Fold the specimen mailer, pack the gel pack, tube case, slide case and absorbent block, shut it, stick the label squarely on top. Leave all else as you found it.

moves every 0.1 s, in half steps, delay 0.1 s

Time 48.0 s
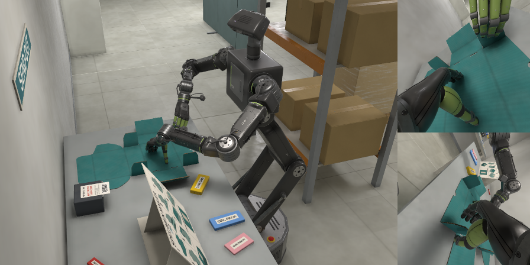C532 R469766684461591488522496403043t515516624i521574625m504574625r488575622l473578609e485726787 L448778640498600502554503416096t516514622i521394624m505394625r487393621l472396602e525727581

Rt500502500i500501500m500501500 Lt498495501
Ri500501500
R499498498 Lm499499501
Lt498494501
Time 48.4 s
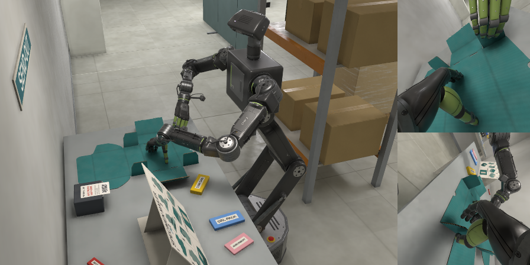C532 R469766683461591488522496403041t515519624i521575625m504575625r488575622l473578609e485726787 L448778640498600502554503416096t516514622i521394624m504394625r487393621l472396602e525727581

Lt498493501
hold
Lt497494501
hold
Rt500505500i500495500m500495500r500495500l500497500 Lt497495501m499501501
Lm499501501
Rt500505500i500495500m500495500r500495500l500496500
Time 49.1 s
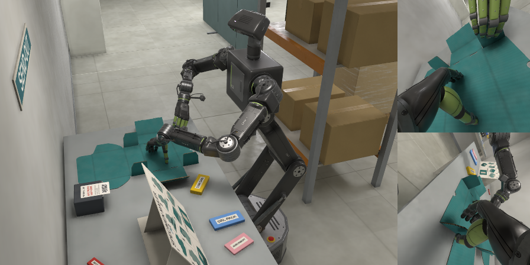C532 R469766683461591488522496403040t515520625i521574625m504574625r488574622l473577609e485726787 L448778640498600502554503416096t516513622i521394624m504393625r487393621l472396602e525727581

Rt500505500i500495500m500495500r500495500l500496500 Lm499501501
Rt500505500i500495500m500495500r500495500l500496500
Rt500505500i500495500m500495500r500495500l500496500 Lt496494501m498502500
Rt500505500i500495500m500495500r500495500l500495500
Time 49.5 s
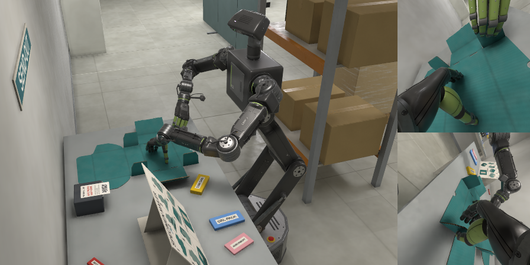C532 R469766683461591488522496403026t515526625i521567625m504567625r488567622l473572609e485726787 L448778640498600502554503416096t516513622i521394624m504393626r487393621l472396602e525727581

Rt500505500i500495500m500495500r500495500l500495500
Rt500505500i500495500m500495500r500494500l500495500 Lm499502501
Rt500505500i500495500m500495500r500494500l500495500
Rt500505500i500495500m500495500r500494500l500494500
